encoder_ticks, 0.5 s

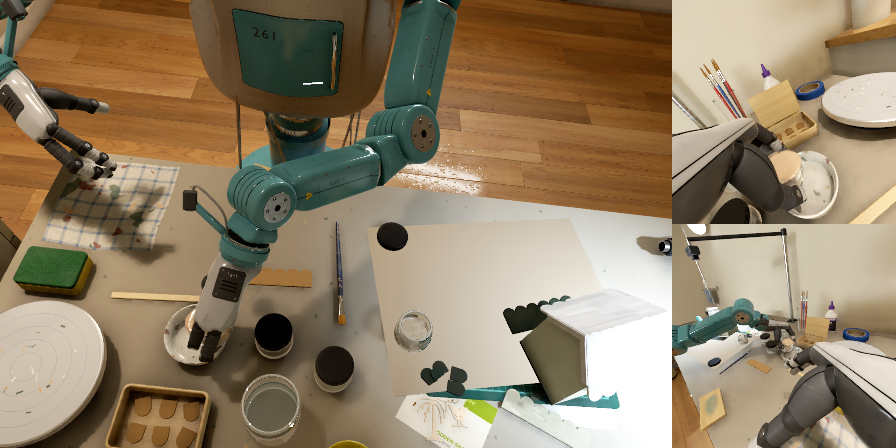R joints 33 68 -7 116 110 -67 24, 452 -237 937, -31 67 -68, 93 37 -6, 96, tips 15 -12 123, 21 106 124, 4 106 125. L joints 73 -1 -51 67 23 -68 56, 687 -50 820, 6 -31 -95, -100 -1 -6, 40, tips 15 -17 124, 21 -68 125, 3 -75 125. Torso joints 180. Camera 926 113 1485, -55 1 -83, -9 99 8
2428,2820,1965,3372,3297,1289,2323,96,15,-12,123,21,106,124,4,106,125,2876,2041,1470,2805,2310,1276,2682,40,15,-17,124,21,-68,125,3,-75,125,180

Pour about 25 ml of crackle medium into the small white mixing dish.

2427,2818,1963,3371,3296,1290,2322,96,15,-12,123,21,106,124,4,106,125,3005,1972,1300,2665,2341,1194,2684,26,17,-46,117,20,-52,120,4,-64,122,181
